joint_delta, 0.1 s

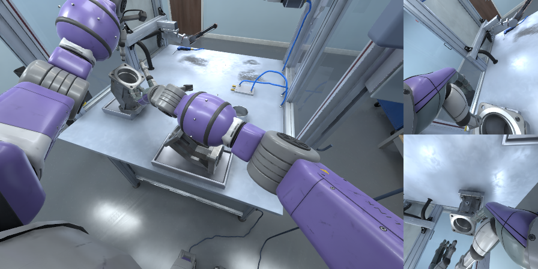R joints 68 -19 -79 58 -152 20 45, 475 393 241, 54 77 34, -3 42 -91, 96, tips 15 -12 123, 21 102 126, 4 106 125, -13 106 121. L joints 74 43 -29 61 14 -88 30, 570 529 274, -7 22 -97, -72 -68 -11, 61, tips 15 -9 124, 21 -85 125, 4 -85 125, -13 -86 121. Torso joints 540. Camera 75 25 530, 60 21 -77, 33 -94 0

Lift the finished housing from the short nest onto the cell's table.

R523508510541474533519499i500504498r500500500 L523519502538514474502499t500500500i500501500m500500500r500500500 T489
